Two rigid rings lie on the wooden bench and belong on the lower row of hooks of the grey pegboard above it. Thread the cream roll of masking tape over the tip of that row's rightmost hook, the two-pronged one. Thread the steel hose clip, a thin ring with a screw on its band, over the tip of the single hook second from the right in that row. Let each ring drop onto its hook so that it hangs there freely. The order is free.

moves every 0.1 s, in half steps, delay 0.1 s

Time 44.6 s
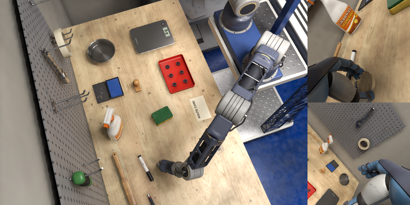C569 R535706452500600500405500467081t513490603i518589604m503590605r489590602e624701488 L507868308500600500595500469036t513485605i520435605m505437605r492466552e564764343

L502496499
Lr500500501
hold
Lt500497499m500501500
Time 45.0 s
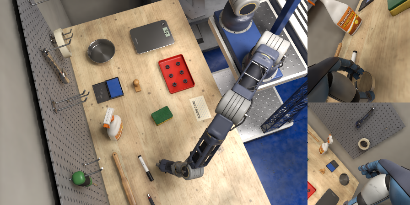C569 R535706452500600500405500467081t513490603i518589604m503590605r489590602e624701488 L507868308500600500595500469037t513485605i520435605m505436605r492466553e564763343

Lt500496499
L503498498r500500499
L503494498t500497500m500502500
L503490498i499502500r500499498
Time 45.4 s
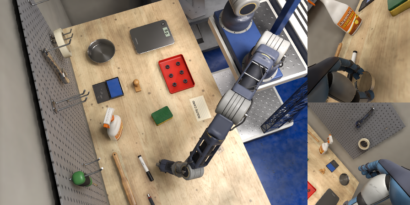C569 R535706452500600500405500467081t513490603i518589604m503590605r489590602e624701488 L508867308500600500595500469036t513484604i520435605m505436605r492466553e564763343

L502486499
L500482500502498503500t500498500m500501500e511484498
L500478500505496504500i500501500e514484496
L502472499506494506500t500499500r500501501
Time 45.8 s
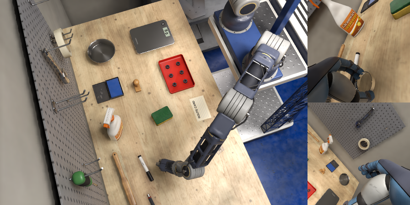C569 R535706452500600500405500467081t513490603i518589604m503590605r489590602e624701488 L507864309499600501596501471036t513485604i520435605m505437605r492465551e565761343

L503470501508490509500
L502464503511488510500r500501502
L503458505512486512500t500499500
L501454509513484513500
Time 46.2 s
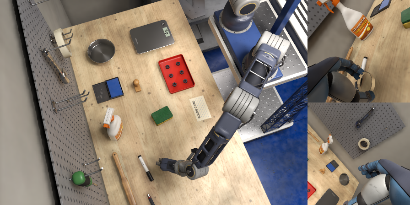C569 R535706452500600500405500467081t513490603i518589604m503590605r489590602e624701488 L507856310492599507597509478037t513485605i520435605m505437605r492466553e569756343

L498450508513484513500
L496446509514482515500
L496444512517480516500t500499500r500500501
L494444513517480516500e536464501
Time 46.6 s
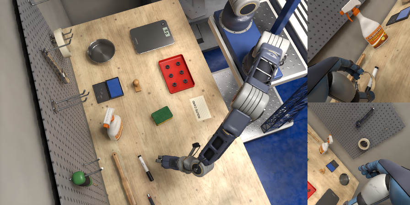C569 R535706452500600500405500467081t513490603i518589604m503590605r489590602e624701488 L506845312480597515598521494037t513486605i520435605m505437605r492466554e575748343

L494444513515480517500
L495446515515480517500
L494448518518482517500
L494446518518480517500
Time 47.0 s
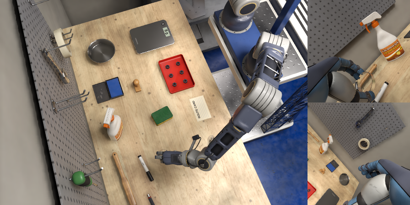C569 R535706452500600500405500467081t513490603i518589604m503590605r489590602e624701488 L503832316466591522594532511037t513486605i520435605m505437605r492466554e582740344

L494444518515480517500
L493444519515480517500
L490446518517480516500
L488448519517480516500
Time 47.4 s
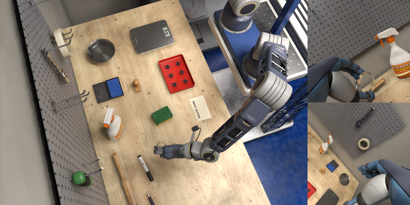C569 R535706452500600500405500467081t513490603i518589604m503590605r489590602e624701488 L501819321451583527586541530037t513486605i520435605m505437605r492466554e588733346

L489448521515480517500
L487448522516482518500
L486448520516482518500
L485450518517480516500
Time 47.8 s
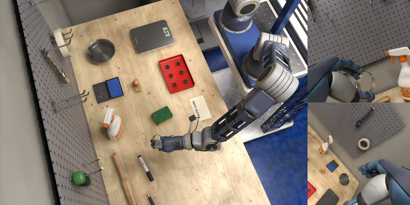C569 R535706452500600500405500467081t513490603i518589604m503590605r489590602e624701488 L497808326437572528575547548037t513486605i520435605m505437605r492466554e591727350

L482452520517480516500
L483452522515480517500
L483452522515480517500
L483452522515480517500
